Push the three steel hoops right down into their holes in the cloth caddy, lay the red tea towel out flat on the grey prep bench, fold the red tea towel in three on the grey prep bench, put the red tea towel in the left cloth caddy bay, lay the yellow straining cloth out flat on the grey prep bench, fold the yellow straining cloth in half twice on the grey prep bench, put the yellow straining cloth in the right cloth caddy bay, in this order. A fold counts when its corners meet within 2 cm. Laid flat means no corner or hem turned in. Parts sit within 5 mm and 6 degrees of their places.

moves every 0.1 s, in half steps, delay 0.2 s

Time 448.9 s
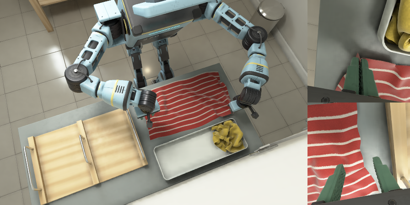C569 R507784336500600500407500464048e433726359 L623797350500600500407500464003e638740425

R523516455
R524514454497502501492e540502490
R524512454497504501500
R523510457500504500500
R518506464
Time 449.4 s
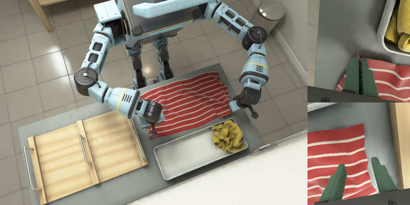C569 R513788324500600500406500467043e442728356 L623797350500600500407500464003e638740425

R513506471498502499500
R510516478
R506530483
R504536491500500500500
R499538497
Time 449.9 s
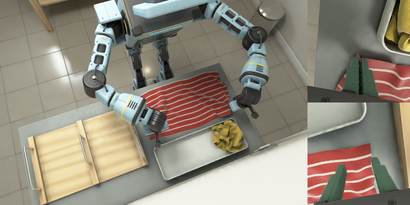C569 R517792316500600500405500469043e450730354 L623797350500600500407500464003e638740425

R498534499
R501530498
R501522498
R501516498
R500512500
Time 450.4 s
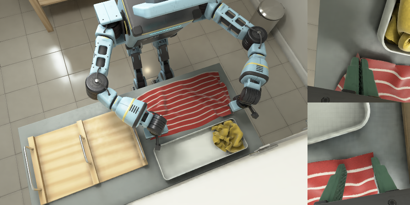C569 R517800315500600500405500469043e452735354 L623797350500600500407500464003e638740425

R502508501
R502504501500500500497
R500502500500500500496
R500502500500500500515
R500502500500500500503
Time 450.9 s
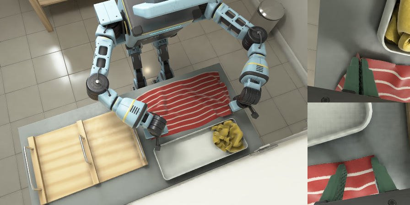C569 R518803315500600500405500469039e452737354 L623797350500600500407500464003e638740425

hold
hold
hold
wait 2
R500500500500500500495
hold
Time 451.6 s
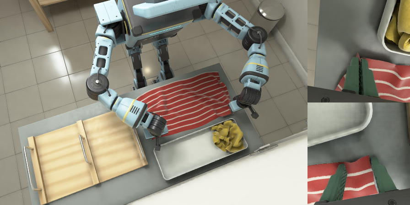C569 R518803315500600500405500469042e452737354 L623797350499600500407500464003e638740425

hold
hold
R498502499500500500495
hold
hold
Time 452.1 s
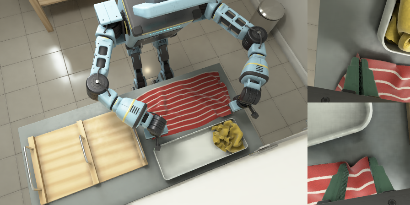C569 R518803315500600500405500469037e452737354 L623797350499600500407500464003e638740425

hold
R500502500499500502494
hold
hold
hold
R500502500500500500495
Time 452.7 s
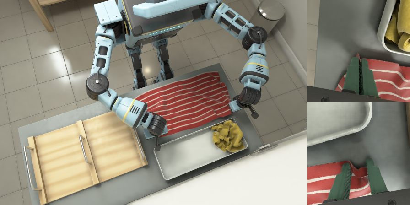C569 R518803315500600500405500469026e452737354 L623797350499600500407500464003e638740425

hold
hold
hold
R500500500500500500495
hold
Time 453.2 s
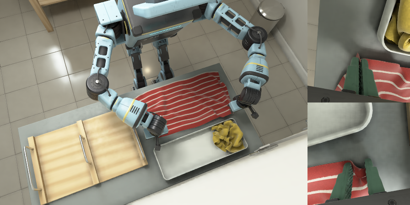C569 R518803315500600500405500469022e452737354 L623797350499600500407500464003e638740425

R498502499
hold
R498502499500500500495
hold
hold
hold
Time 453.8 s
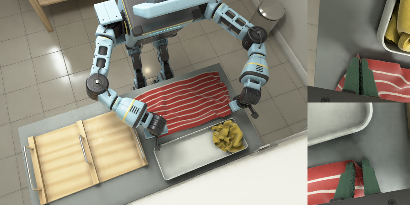C569 R518803315501600500405501469014e452737354 L623797350499600500407499464003e638740425

R498500499499500502495
hold
R500502500
hold
R500502500500500500494
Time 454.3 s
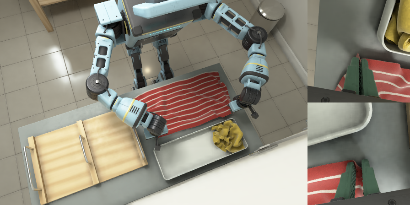C569 R518803315500600500405500469012e452737354 L623797350499600500407499464003e638740425

hold
R498502499500502500495
R498502499500502500495
R498502499502500501495
hold
R500502500499500502500
